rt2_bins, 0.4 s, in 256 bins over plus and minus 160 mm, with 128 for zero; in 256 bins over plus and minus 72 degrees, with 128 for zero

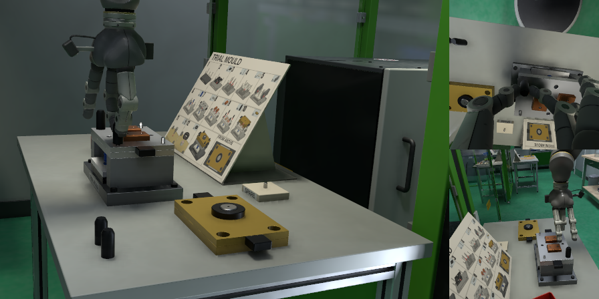R 442 -233 151, 0 0 -100, 10 100 0, 14, tips 0 -19 175, 30 110 168, 0 18 177, -30 108 168. Camera 41 -1190 340, 55 81 -22, 83 -55 5

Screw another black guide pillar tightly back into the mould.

0 128 128 129 128 127 42 255 128 128 128 128 120 132 128 128 128 128 121 132
